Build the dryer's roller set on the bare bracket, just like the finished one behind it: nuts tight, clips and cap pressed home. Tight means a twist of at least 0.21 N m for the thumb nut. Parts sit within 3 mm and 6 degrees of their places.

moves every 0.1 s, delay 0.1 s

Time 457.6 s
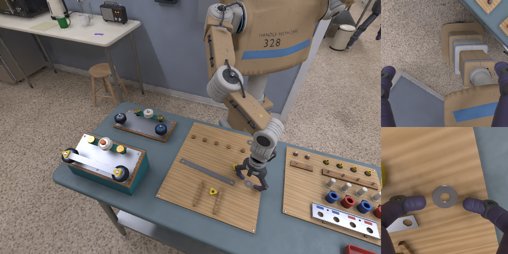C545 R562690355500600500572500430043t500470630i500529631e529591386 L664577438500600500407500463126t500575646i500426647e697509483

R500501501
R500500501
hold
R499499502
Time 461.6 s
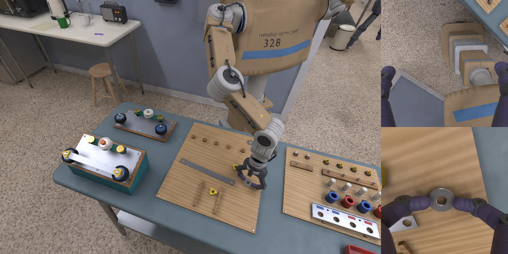C545 R562688355500600500572500430026t500475631i500518631e528590386 L664577438500600500407500463126t500575646i500426647e697509483

R500489501
R500489501
R501490502
R500493502
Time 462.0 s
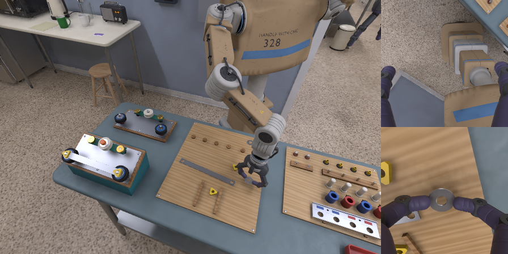C545 R562684355500600500572500430026t500475631i500518631e527587385 L664577438500600500407500463126t500575646i500426647e697509483

hold
hold
hold
R497497503
R494494505
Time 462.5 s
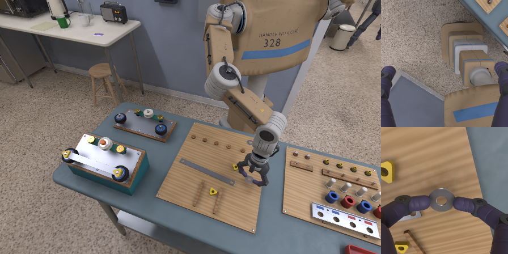C545 R562683355499600500572500430026t500475631i500518631e526587385 L664577438500600500407500463126t500575646i500426647e697509483

R492490506
R490488508
R485486511
R482485514
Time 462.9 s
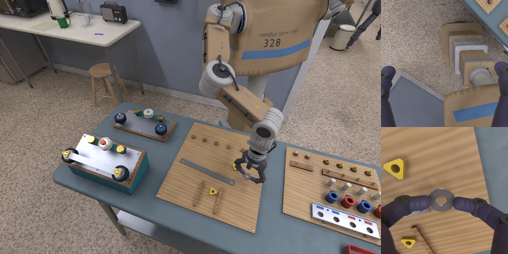C545 R558679358500600500572500430026t500475631i500518631e518585385 L664577438500600500407500463126t500575646i500426647e697509483

R477486517
R473487519
R470488522
R469488524
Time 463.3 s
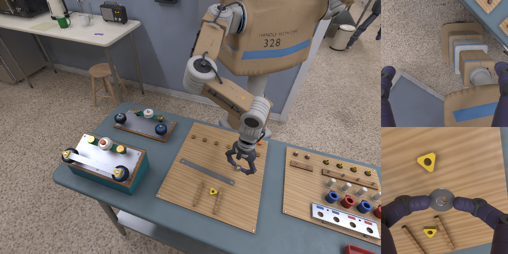C545 R546673366500600499572500430026t500475631i500518631e503582389 L664577438500600500407500463126t500575646i500426647e697509483

R469489524
R468490523e469487514
R468491523
R467491524e469488519
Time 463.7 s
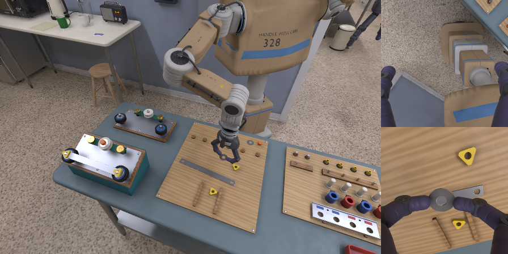C545 R533669375500600499572500430026t500475631i500518631e488577396 L664577438500600500407500463126t500575646i500426647e698509483

R467493525
R468493526
R468494525
R467496524
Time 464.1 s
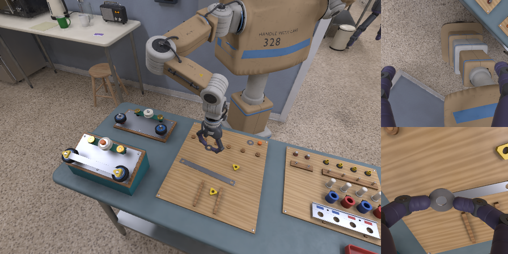C545 R517667387500600499572500430026t500475631i500518631e474573407 L664577438500600500407500463126t500575646i500426647e698509483

R467497525
R467498525
R467499525
R468499524
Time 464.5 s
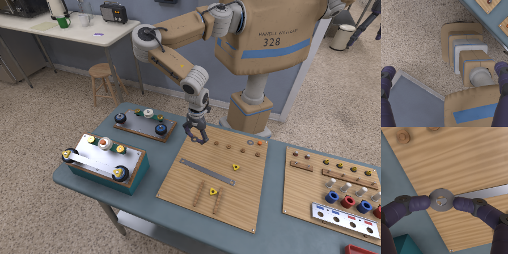C545 R504667396500600500572500430026t500475631i500518631e463570422 L664577438500600500407500463126t500575646i500426647e698509483

R468500523e484492536
R467500524
R468500524
R467500524
